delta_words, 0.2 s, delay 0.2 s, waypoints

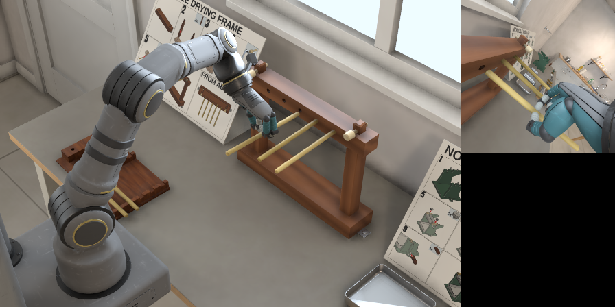R 54 1025 1200, 11 99 -4, 62 -10 -78, 1, tips 15 28 90, 16 45 92, 6 38 54. Base. Camera 1280, -1 67 75, 100 2 0

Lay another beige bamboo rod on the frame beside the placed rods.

R right 4 away 4 tipaway 1 ccw 1 tipright 1 close 1t501503499i501496498m500499501 B500500500
